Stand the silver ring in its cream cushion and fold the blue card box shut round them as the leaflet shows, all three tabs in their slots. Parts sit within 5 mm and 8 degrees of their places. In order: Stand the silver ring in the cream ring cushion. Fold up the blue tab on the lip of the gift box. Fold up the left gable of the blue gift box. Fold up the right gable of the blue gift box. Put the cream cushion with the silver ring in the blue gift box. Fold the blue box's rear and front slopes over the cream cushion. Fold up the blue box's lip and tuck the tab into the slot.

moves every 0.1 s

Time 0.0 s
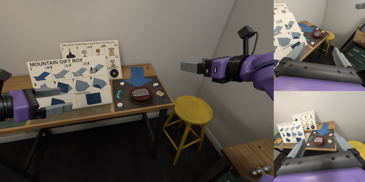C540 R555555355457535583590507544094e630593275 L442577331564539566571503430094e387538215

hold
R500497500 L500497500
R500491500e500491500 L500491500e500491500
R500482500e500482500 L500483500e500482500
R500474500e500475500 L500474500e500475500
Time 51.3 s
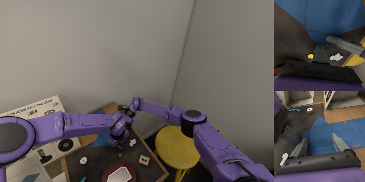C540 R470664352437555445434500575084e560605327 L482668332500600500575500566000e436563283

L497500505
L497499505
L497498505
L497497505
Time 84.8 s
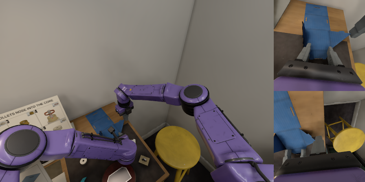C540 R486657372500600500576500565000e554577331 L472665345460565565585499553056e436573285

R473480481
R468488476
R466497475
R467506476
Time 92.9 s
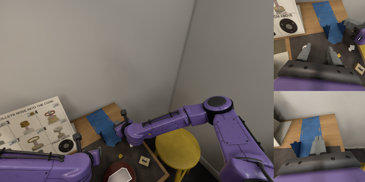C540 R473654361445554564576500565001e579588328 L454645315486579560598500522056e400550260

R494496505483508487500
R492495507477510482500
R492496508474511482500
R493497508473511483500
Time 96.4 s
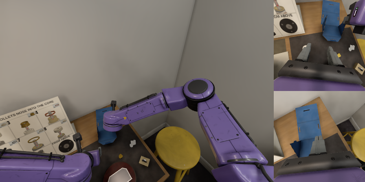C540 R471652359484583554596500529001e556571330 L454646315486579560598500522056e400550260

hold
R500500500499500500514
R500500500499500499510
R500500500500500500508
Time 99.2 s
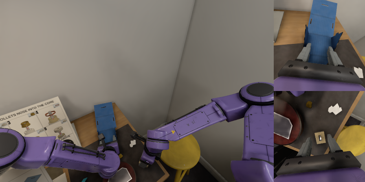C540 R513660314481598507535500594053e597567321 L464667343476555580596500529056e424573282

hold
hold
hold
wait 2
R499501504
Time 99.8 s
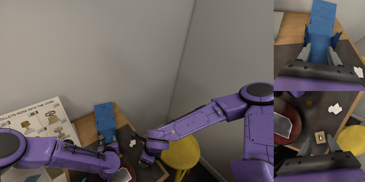C540 R513660314481598507535500594053e597567321 L464667343475554581596500529056e425574282

hold
hold
hold
hold
R498510503500500500505
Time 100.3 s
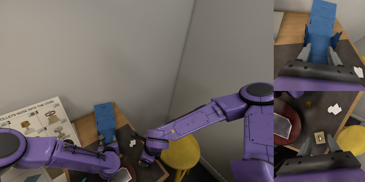C540 R513660314481598507535500594053e597567321 L464667343475554581596500529056e425574282

R498518503
R499522503
R499519503500499500500
R499512502
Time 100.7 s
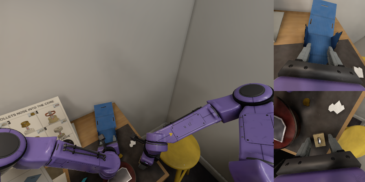C540 R513666315481598507535500594058e594570323 L464667343475554581596500529056e425573282

R499506502500499500497
hold
hold
R499501502499500500496
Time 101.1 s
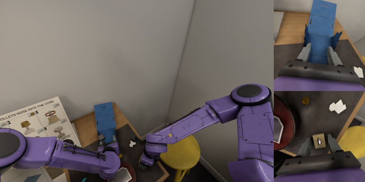C540 R513668315481598507534499594055e594570323 L464667343475554581596500529056e425574282

hold
R499500502500501500496
hold
R499500501500500500496
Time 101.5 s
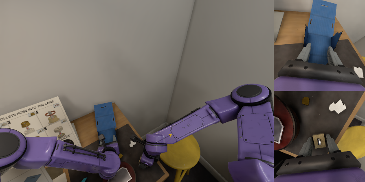C540 R512667315481598508535500594047e594570323 L464667343475554581596500529056e425573282

hold
R499501502499500500496
hold
R500501502500500500496
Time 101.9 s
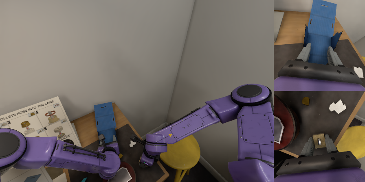C540 R512667315481598507535500594039e594570323 L464667343475554581596500529056e425573282

hold
R499501501500500500496
R499501502
hold
hold
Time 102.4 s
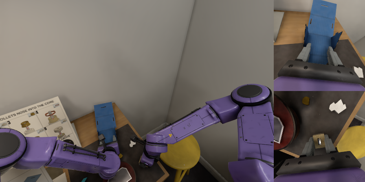C540 R513667315480598507535500594036e594570323 L464667343475554581596500529056e425573282

R496483506500499500500
R492467512500498500500
R484461524500493500500
R477466535499487499500
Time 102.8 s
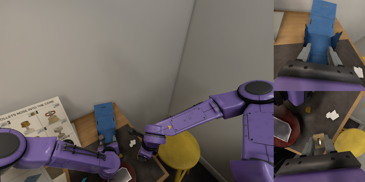C540 R509657320480598507530499595036e595566322 L464667343475554581596500529056e425574283

R470472545499482499500e480488507
R466476549499479500500 Le500502500
R465478550500479501500
R465479550500478501500
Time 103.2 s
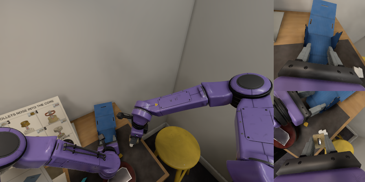C540 R498648336480598501506500600036e587562324 L464666343475554581596500529056e425573282

R461481546500479501500
R455484540500480500500
R447490529500483500500
R441495517501486500500
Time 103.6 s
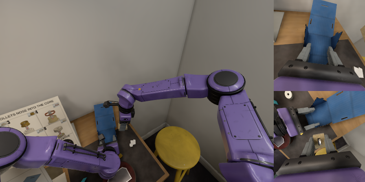C540 R482642348480598496482501598036e571561328 L464666343475554580596500530056e425572282

R438500508501489501500
R439505502501491501500
R453517500500494501500
R469526500500496500500
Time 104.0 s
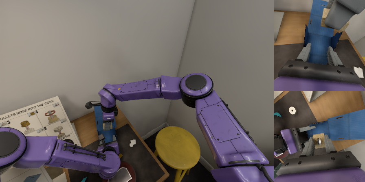C540 R463644349481598494472501596036e551565330 L464666343475554581596500529056e426572282

R485523502 L499510500
hold
hold
hold
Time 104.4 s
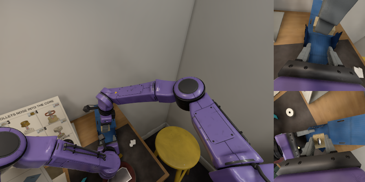C540 R460649349480598494471500596036e547569329 L464666343475554581596500530056e425572282

R500502501500500500500
hold
hold
R499513503
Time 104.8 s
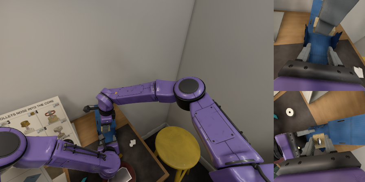C540 R460649348480598494471500596036e547569330 L464666343475554581596500530056e426572282

R499524503
R499533503
R499534504
R500532504
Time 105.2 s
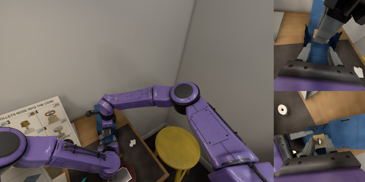C540 R460659349481598494471500596036e545574330 L464666343475554581596500530056e426572282

R499527503
R499521502
R499515501
R500509502
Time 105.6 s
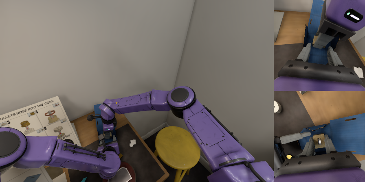C540 R460666349480598494471500596036e544578330 L464666343475554581596500530056e426572282

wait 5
R499502502
hold
hold
R499502502500500500514
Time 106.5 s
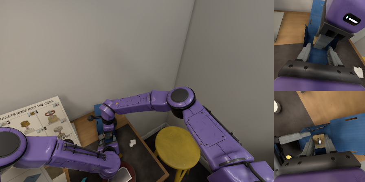C540 R460667349480598494471500596036e544579330 L464666343475554581596500530056e426573283

R499502502500500500513
hold
hold
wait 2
R499494502
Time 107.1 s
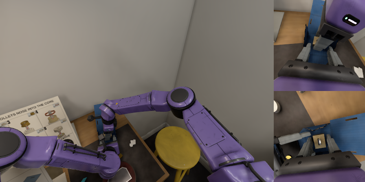C540 R460667349480598494471500596049e544579330 L464666343475554581596500530056e426572282

R499481502
R499470502
R500464502
R500470502
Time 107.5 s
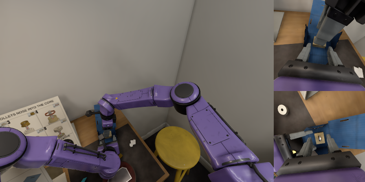C540 R460656349480598494471499596049e546574330 L464666343475554581596500530056e426572282

R500482502
hold
hold
hold
R489503499500500500460
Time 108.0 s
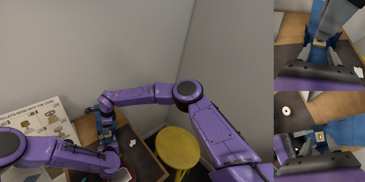C540 R460653349480598494471500596049e547571330 L464666343475554581596500529056e426572282

R480503497500500500460
R479503497500500500460
R484502498
R490502499
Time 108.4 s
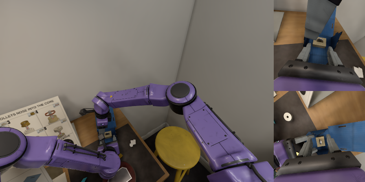C540 R455653348480598494471500596049e541572329 L464666343475554581596500529056e426572282

R493501500499500500460
R495501501499500500485
hold
R497505503500500500500
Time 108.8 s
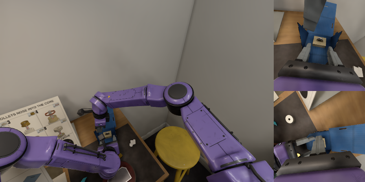C540 R452653347480598494471500596000e539573328 L464666343475554581596500529056e425573283

R500502503
R505499503
R509497504
R507498504
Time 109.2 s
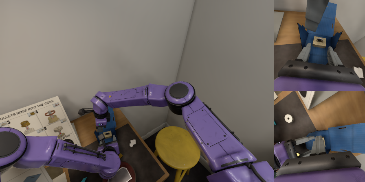C540 R454653348480598494471500596000e541572329 L464666343475554581596500529056e426573283

R504500503
hold
hold
hold
R489489499
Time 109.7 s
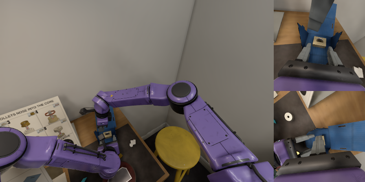C540 R455652348480598494471500596000e542572329 L464666343475554581596500529056e426572282

R478478496
R466478493
R462490491
R466503492
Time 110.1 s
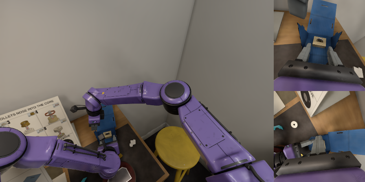C540 R446646345480598494471500596000e534570326 L464666343475554581596500529056e426573283

R475512495
R488519499
R498521502
R505517504
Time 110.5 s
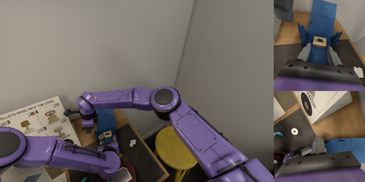C540 R440651343480598494471500596000e528575324 L464666343475554581596500529056e426572283

R508509505
R509504505
R508503505
R507502504
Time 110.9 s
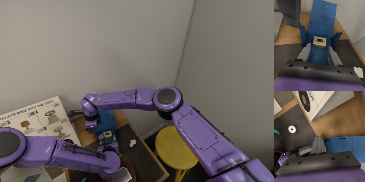C540 R443653344480598494471500596000e531575325 L464666343475554581596500530056e426572282

R506502504
hold
R501501502
R496496501
